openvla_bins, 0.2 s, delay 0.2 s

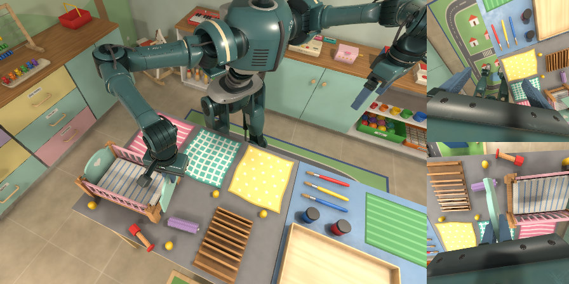R -131 109 661, -5 59 81, -97 -21 10, 8. L 450 -129 629, -4 59 81, -84 43 -35, 110. Base. Camera 846, 4 -59 -81

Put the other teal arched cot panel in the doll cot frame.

120 126 133 127 131 133 0 128 128 128 128 128 128 255 128 128 128
